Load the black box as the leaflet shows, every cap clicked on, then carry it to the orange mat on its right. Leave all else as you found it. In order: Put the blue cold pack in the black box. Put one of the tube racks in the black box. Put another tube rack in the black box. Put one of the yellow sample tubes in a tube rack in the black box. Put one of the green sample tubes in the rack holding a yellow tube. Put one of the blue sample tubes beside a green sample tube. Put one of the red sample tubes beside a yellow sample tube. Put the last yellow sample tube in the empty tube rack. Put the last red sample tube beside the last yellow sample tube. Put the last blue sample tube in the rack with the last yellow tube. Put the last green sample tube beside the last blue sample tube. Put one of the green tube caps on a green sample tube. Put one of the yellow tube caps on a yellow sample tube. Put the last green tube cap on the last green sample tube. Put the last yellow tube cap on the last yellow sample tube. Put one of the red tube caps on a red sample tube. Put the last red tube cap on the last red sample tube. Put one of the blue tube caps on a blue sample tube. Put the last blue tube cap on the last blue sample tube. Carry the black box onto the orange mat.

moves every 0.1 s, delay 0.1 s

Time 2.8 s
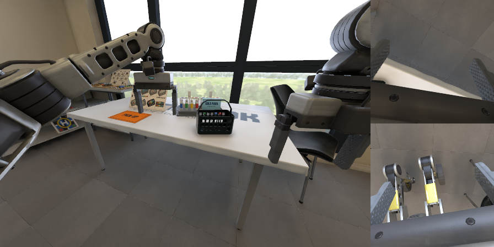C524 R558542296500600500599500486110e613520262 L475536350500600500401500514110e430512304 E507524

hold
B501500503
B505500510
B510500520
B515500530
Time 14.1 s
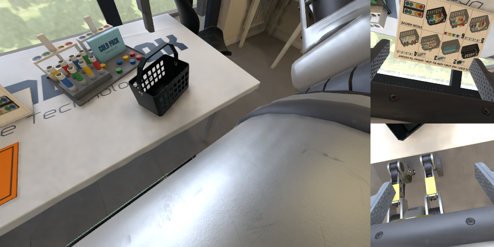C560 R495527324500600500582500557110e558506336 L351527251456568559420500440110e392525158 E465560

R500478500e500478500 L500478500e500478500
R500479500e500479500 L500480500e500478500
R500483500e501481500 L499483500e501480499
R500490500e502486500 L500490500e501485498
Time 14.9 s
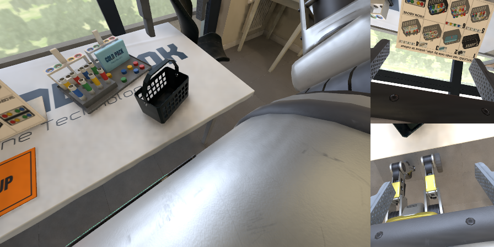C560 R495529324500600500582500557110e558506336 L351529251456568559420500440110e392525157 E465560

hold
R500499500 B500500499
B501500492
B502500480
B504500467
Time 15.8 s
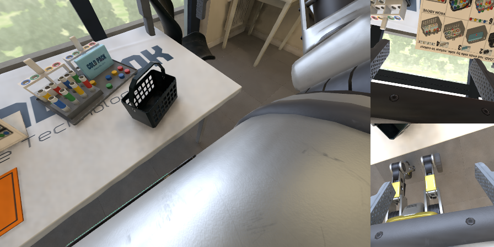C560 R495528324500600500582500557110e559506337 L351528251456568559420500440110e392525158 E465560

B510499425
B510499423
L501500500 B510499425
B509500429
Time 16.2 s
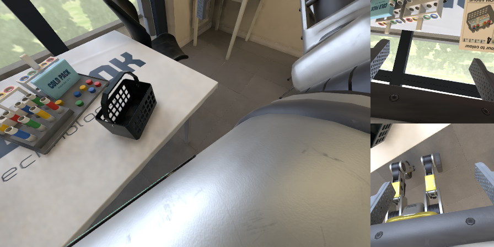C560 R495528324500600500582500557110e559506336 L351529251456568559420500440110e392525158 E465560

B508500435
B507500443
L500499499 B506500453
B505500466
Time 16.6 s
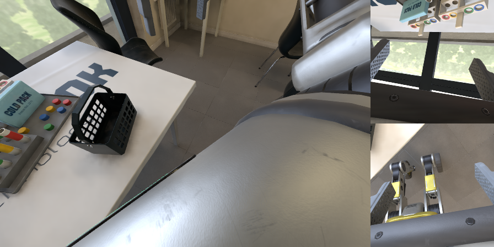C560 R495528324500600500582500557110e559506336 L351529251456568559420500440110e392525158 E465560

B503500479
R499500500 L499500498
B500500498
B500500499
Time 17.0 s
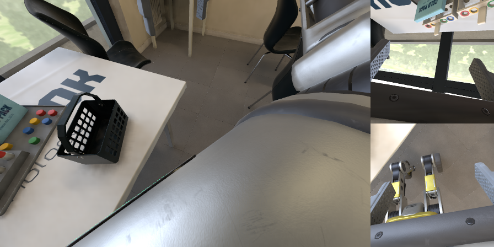C560 R495529324500600500582500557110e559506336 L351528251456568559420500440110e392525157 E465560

B501500496
B501500494
B501500493
B501500492
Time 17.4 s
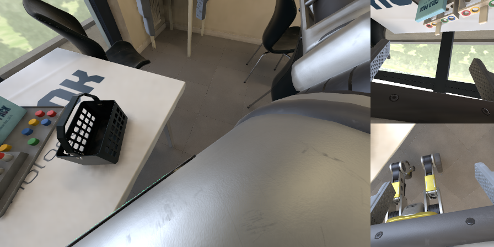C560 R495529324500600500582500557110e558506336 L351528251456568559420500440110e392525157 E465560

B502500490
B502500488
B502500487
B501500487
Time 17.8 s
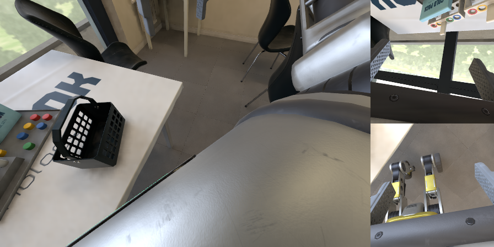C560 R495529324500600500582500557110e558506336 L351528251456568559420500440110e392525157 E465560

B502500486
B502500485
L500500500 B502500484
B502500483
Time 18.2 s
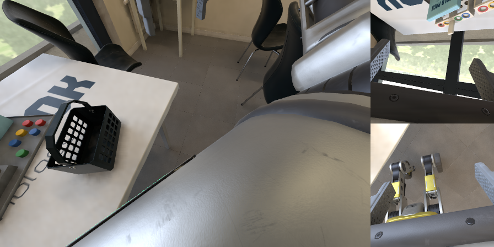C560 R495529324500600500582500557110e558506336 L351528251456568559420500440110e392525157 E465560

B502500483
B502500482
B503499482
B503499482
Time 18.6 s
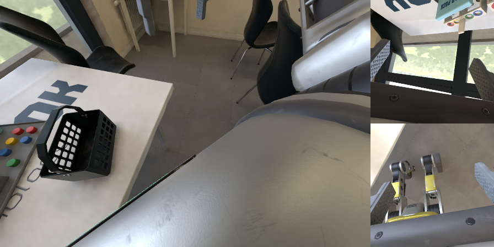C560 R495529324500600500582500557110e559506336 L351528251456568559420500440110e392525157 E465560

B502500482
B502500482
B502500483
B503500483
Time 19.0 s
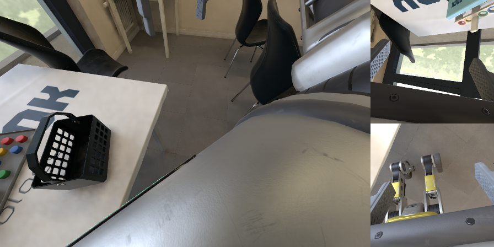C560 R495529324500600500582500557110e558506337 L351528251456568559420500440110e392525157 E465560

B502500483
B502500484
B502500485
B502500486
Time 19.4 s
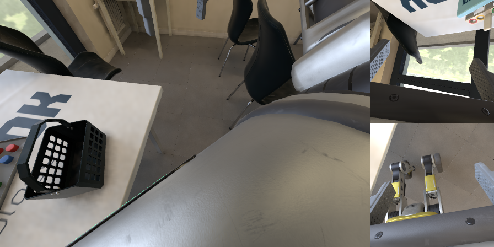C560 R495529324500600500582500557110e559506336 L351528251456568559420500440110e392525158 E465560

B502500487
B502500489
B501500490
B501500491
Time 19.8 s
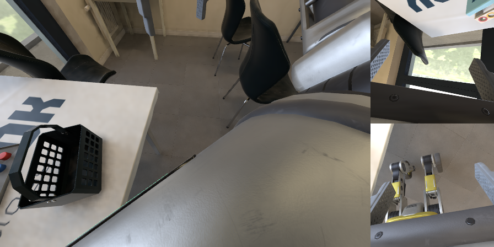C560 R495529324500600500582500557110e558506336 L351528251456568559420500440110e392525157 E465560

B501500492
B501500493
B501500495
B500500497
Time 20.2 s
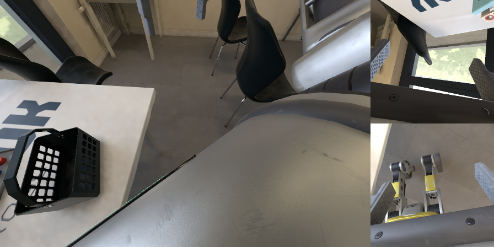C560 R495529324500600500582500557110e559506336 L351528251456568559420500440110e392525157 E465560

hold
hold
hold
hold
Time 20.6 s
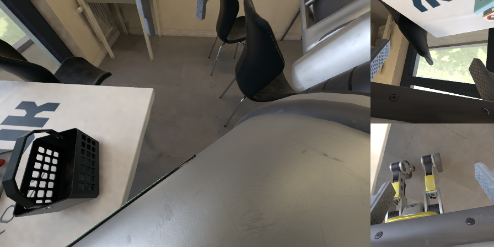C560 R495529324500600500582500557110e558506336 L351528251456568559420500440110e392525157 E465560

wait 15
E506498
E524494
E551487
E582479
E612471
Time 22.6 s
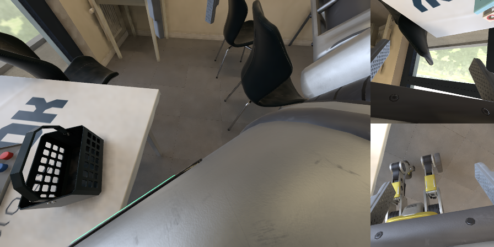C558 R503529324500600500587500550110e567507331 L353529262461568562415500447110e386526166 E470559

E636465
E654460
E663458
E664457
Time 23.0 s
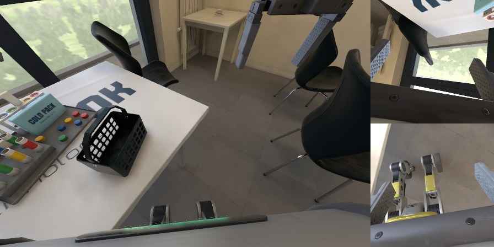C551 R549532307500600500600500499110e607509281 L388531330498568573400500497110e368528229 E500551

E657459
E642463
E619469
E590477
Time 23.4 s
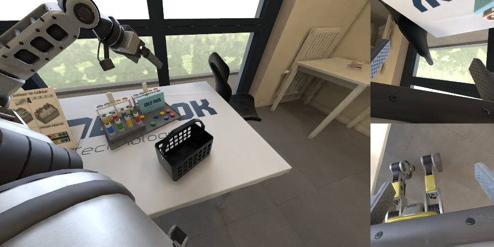C540 R586535256500600500577500436110e615513198 L476535374544568558421500561110e397532309 E539541

E557485
hold
hold
hold
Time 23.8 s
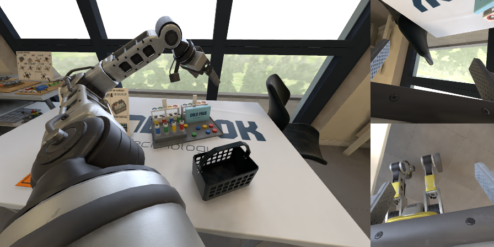C536 R591537226500600500553500415110e600515163 L523537373560568542443500582110e428534336 E557536

hold
hold
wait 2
R500503500 L500503500
R500509500e500509500 L500509500e500509500
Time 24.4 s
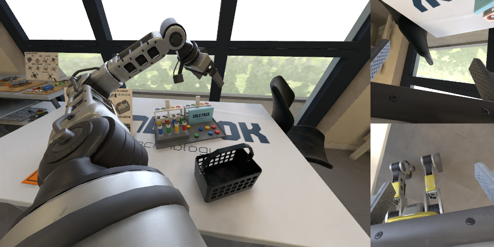C535 R591537225500600500552500415110e599515161 L525537373561568541444500583110e429534337 E558536

R500518500e500518500 L500518500e500518500
R500524500e500523500 L500524500e499523500
R500526500e500524499 L500526500e498522499
R500525500e500524499 L500524500e499523499
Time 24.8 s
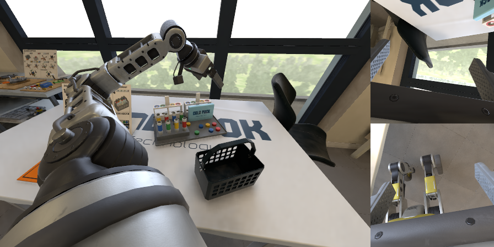C535 R591539225500600500552500415110e599514161 L525538373561568541444500583110e429533336 E558536

R500523500e500523500 L500523500e500523500
R500522500e500522500 L500522500e501523500
R500521500e500522500 L500522500e500522500
R500518500e500520501 L500518500e501521501
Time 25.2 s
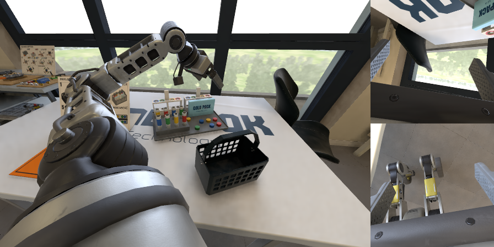C535 R591539225500600500552500415110e599515161 L525539373561568541444500583110e429533336 E558536

R500511500e500515502 L500511500e503517502
L500504500
hold
hold
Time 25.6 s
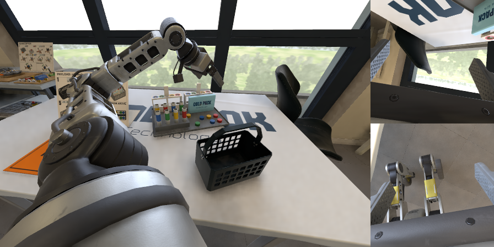C536 R591537225500600500552500415110e599515161 L525537373561568541444500583110e429534337 E558536

hold
hold
B500500498
B500500492
B500500482
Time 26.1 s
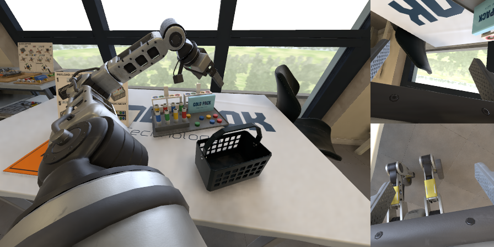C535 R591537225500600500552500415110e600515162 L525537373561568541444500583110e429534336 E558536

B500500470
L501500500 B500500460
R500500499 L502500500 B500500451
B500500444
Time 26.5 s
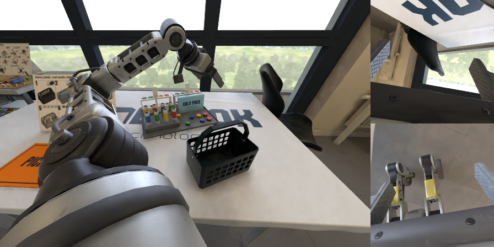C535 R591537225500600500552500415110e601515163 L525537373561568541444500583110e427534335 E558536

L501500499 B500500436
B500500430
B500500425
R500500499 B500500422
